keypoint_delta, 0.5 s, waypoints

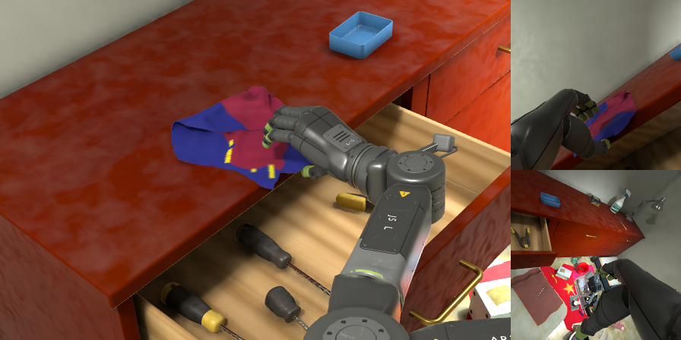R 553 470 768, 0 100 0, -4 0 100, 96, tips 15 -12 123, 21 106 124, 4 106 125, -13 107 122, -28 104 102. L 25 686 903, -50 69 52, 48 72 -50, 50, tips 15 -13 125, 21 -79 126, 4 -78 125, -12 -78 122, -28 -75 109. Camera 1466, -3 62 78, 100 5 0

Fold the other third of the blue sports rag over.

R500500500500500500500500500 L506505495491487509508512492t500491500i500511500m500510500r500510500l500510500
